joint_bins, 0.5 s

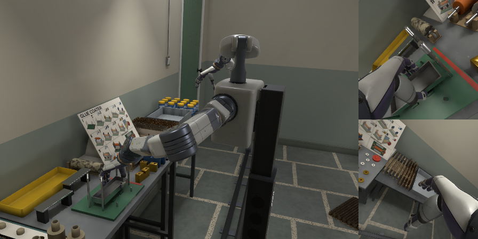R joints 1 70 52 131 87 -112 26, 340 -422 342, 0 0 -100, 100 0 0, 96, tips 15 -12 123, 21 106 124, 4 106 125, -13 107 122, -28 104 102. L joints 34 90 -60 122 44 -41 51, 445 400 52, 0 3 -100, -100 4 1, 54, tips 15 -16 124, 21 -86 125, 4 -84 125, -12 -83 122, -28 -79 109. Torso joints 729. Base. Camera -233 1317 701, 37 -88 -30, -91 -40 4

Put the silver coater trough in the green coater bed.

128 128 128 128 128 128 128 255 128 128 128 128 128 128 128 128 128 128 128 128 128 128 128 126 121 127 126 116 121 137 105 129 129 128 128 128 128 128 128 128 128 128 128 128 128 128 128 128 128 128
